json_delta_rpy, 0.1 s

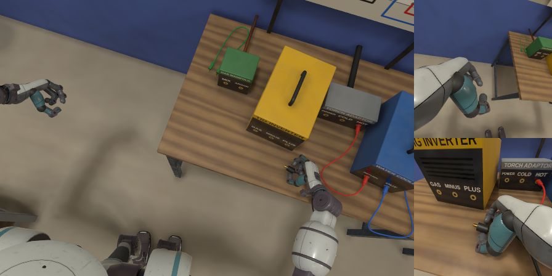R 490 -608 6, 15 51 -85, 97 -26 1, 19, tips 24 30 133, 26 85 135, 9 54 93. L 542 320 269, -28 -61 -74, -91 -7 40, 13, tips 24 -35 133, 26 -82 135, 9 -55 93. Base. Camera 195 -239 1381, 27 1 -96, 14 -99 3

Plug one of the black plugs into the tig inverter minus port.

{"right": {"position": {"x": 0.1, "y": -0.4, "z": -2.2}}}
